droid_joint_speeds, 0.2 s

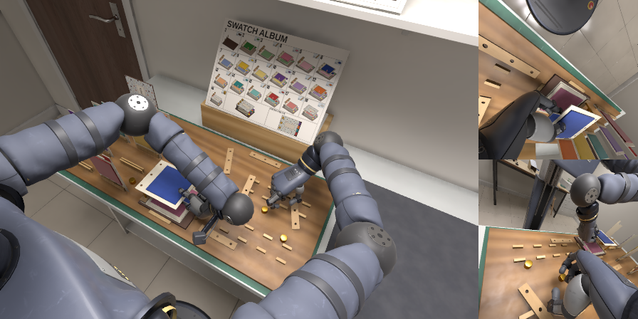R joints 71 26 -82 55 112 -99 -106, 525 -177 65, -13 -7 -99, -73 68 5, 17, tips 17 25 107, 17 70 108, 7 43 74, -10 40 67, -21 39 59. L joints 82 -6 -117 89 78 -115 -2, 397 85 103, 19 98 -4, -3 5 100, 1, tips 16 -40 124, 24 -56 125, 7 -56 125, -10 -43 56, -22 -42 52. Torso joints 707. Base. Camera 92 -241 748, 58 29 -76, 48 -87 3

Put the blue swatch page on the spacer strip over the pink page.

[0.00, 0.00, 0.00, 0.00, 0.00, 0.00, 0.00, 0.82, 0.000, 0.000, 0.000, 0.000, 0.000, 0.000, 0.000, 0.000, 0.000, 0.000, 0.000, 0.000, 0.000, 0.000, 0.000, -0.01, 0.00, -0.01, -0.01, -0.01, 0.01, 0.00, 1.00, 0.000, 0.000, 0.000, 0.000, 0.000, 0.000, 0.000, 0.000, 0.000, 0.000, 0.000, 0.000, 0.000, 0.000, 0.000, 0.000, 0.000, 0.000, 0.00]
